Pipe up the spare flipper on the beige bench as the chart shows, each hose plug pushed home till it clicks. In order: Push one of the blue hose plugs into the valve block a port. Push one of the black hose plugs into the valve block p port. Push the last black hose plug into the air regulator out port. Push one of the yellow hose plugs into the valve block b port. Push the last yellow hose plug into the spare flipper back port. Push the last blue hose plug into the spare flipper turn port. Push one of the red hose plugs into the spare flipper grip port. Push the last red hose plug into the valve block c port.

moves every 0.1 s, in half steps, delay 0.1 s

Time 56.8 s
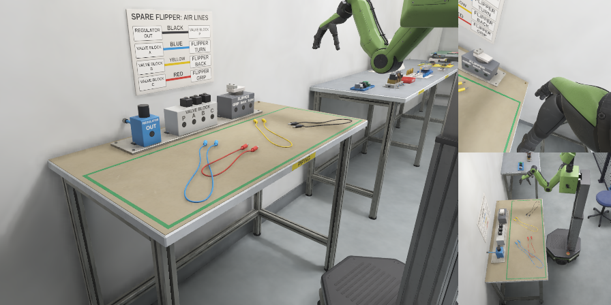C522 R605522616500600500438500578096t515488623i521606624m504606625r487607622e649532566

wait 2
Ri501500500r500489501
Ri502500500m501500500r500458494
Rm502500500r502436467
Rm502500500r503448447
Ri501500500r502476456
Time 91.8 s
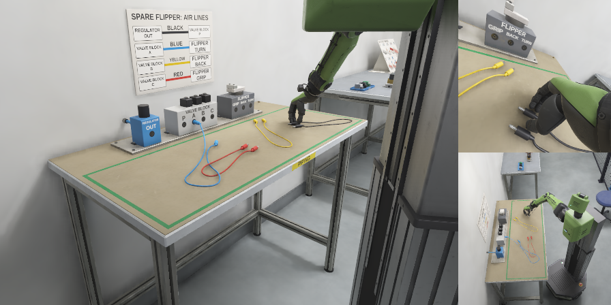C522 R570595578490600498470499595024t515527625i524566625m507566625r490540566e590496507

Rt500506500i500495500m500495500
Rt500506500i500495500m500495500
Rt500506500i500495500m500495500
Rt500506499i500495500m500495500
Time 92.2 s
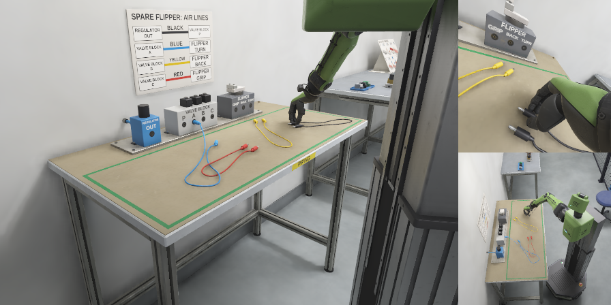C522 R570595579490600499469498595013t515532625i524560626m507561625r490540566e590496507

Rt500502499i500499500m500495500
Ri499500499m499495500
Rt501509497i499495498m499498499
Rt501517495i498492498m499497498r500500497
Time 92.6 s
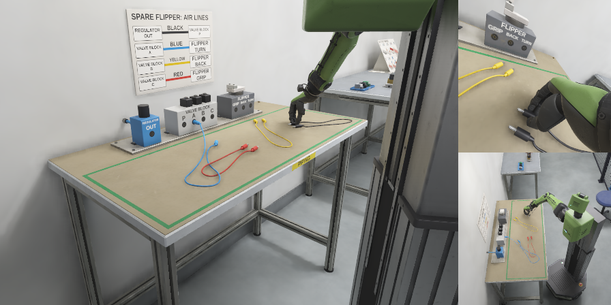C522 R569595579490600499469498595011t515532625i524559625m506557625r490540566e590496507

R502500498t502521493i498490497m500495497
R502480500494500498500r500500497
R492462504492502496500t502517494i498489496m500493497r500500497
R458460502494512496500
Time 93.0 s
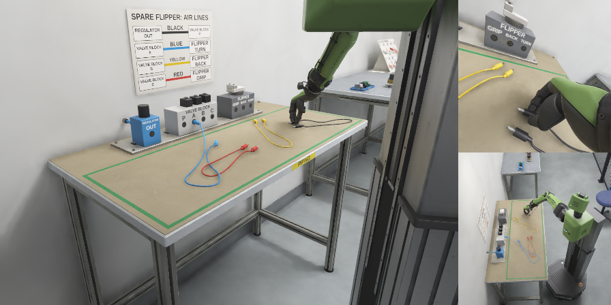C522 R570594579491600497469500595007t515536624i524558626m506558625r490540563e590493508

R426468491500522498500i498489496r500500497
R411482476508526504500
R412494464512524507500r500501497
R418498456514522509500
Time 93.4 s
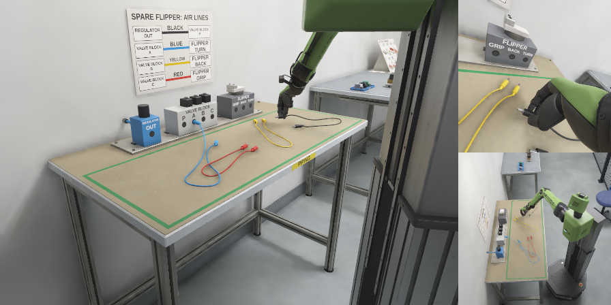C522 R554587576490600500486499599007t515536624i524558626m507558625r490540560e585481515

R420498452517522513500
R419500446517524513500r500501498
R415500442515524511500
R409502440510528510500
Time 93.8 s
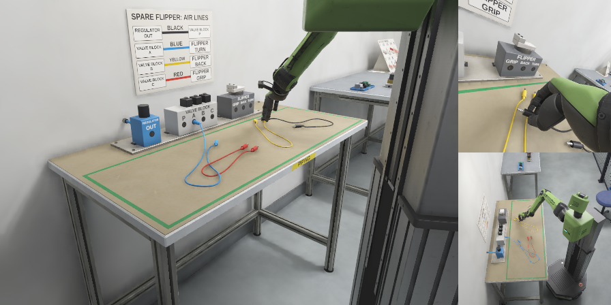C522 R535587565482597515504486599007t515536624i524558626m507558625r490541557e585485514

R405500440504530508500m499492496r500502499
R403498440498530506500
R403498442492532504500
R403498444488534503500
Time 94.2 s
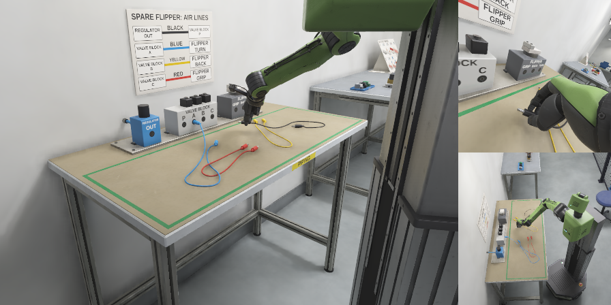C522 R514587552481596521527485595007t514536624i524558626m506558625r490543556e582508504

R403496444482534503500
R405494444478534503500
R405494444476534503500
R405492446474534501500
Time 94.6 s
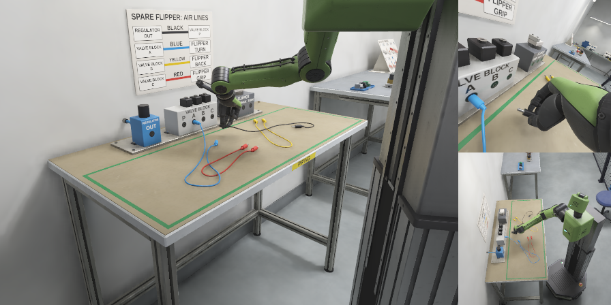C522 R493586540484598512551498586007t514536624i524558626m506558625r490544556e562526493

R410492448474532501500
R428492457480524501500
R451494470486516501500
R477496487494508500500
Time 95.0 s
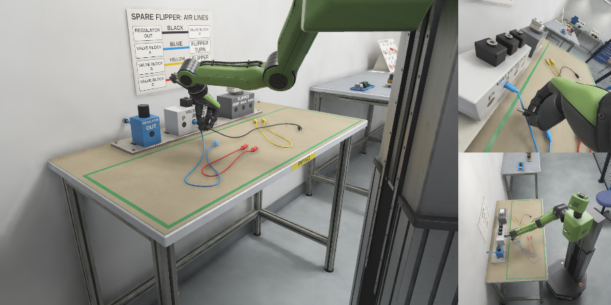C522 R476585529485599498568512572007t514536624i524558626m506558625r490544556e537530485

R494500496
hold
R500500500500500500500
R496500502500502500500
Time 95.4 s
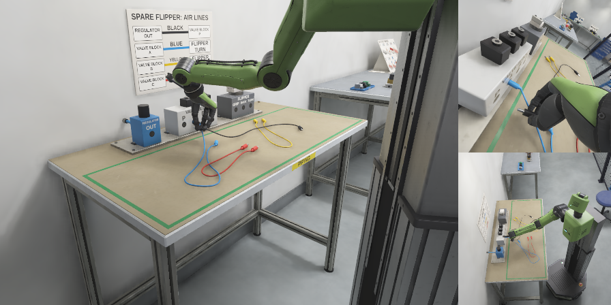C522 R474584528484599497570513570007t514536624i524558626m506558625r490544556e533530484

R475500517498510502500
R457500532496516506500
R459498532496512504500
R475500521496504502500
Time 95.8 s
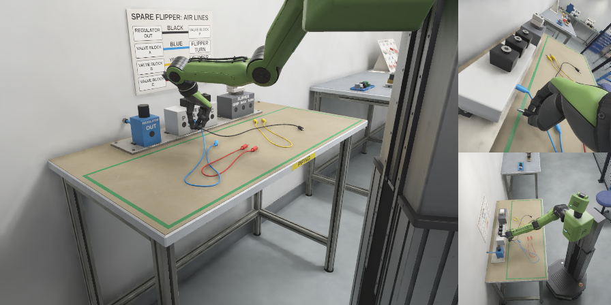C522 R468585532481598496575517564007t514536624i524558626m506558625r490544556e526527485

R487498515498500502500
R492498510
R492498508500500502500
R492500506500500502500
